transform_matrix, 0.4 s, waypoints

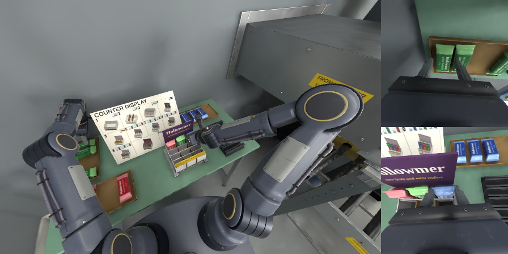R 463 -143 975, 68 19 -71, 25 -97 -2, 49. L 643 446 932, -6 31 -95, -98 -18 0, 56. Base. Camera 49 -21 1534, 63 -18 -75, -27 -96 0
right matrix: 0.688 0.249 0.681 0.463 0.163 -0.968 0.190 -0.143 0.707 -0.020 -0.707 0.975; gripper: 0.049
left matrix: 0.169 -0.984 -0.057 0.643 -0.935 -0.178 0.307 0.446 -0.312 0.001 -0.950 0.932; gripper: 0.056
base: 0.000 0.000 0.000

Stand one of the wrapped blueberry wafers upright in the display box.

right matrix: 0.689 0.249 0.681 0.463 0.162 -0.968 0.190 -0.143 0.707 -0.020 -0.707 0.973; gripper: 0.039
left matrix: 0.179 -0.982 -0.052 0.647 -0.934 -0.187 0.304 0.448 -0.308 -0.006 -0.951 0.900; gripper: 0.053
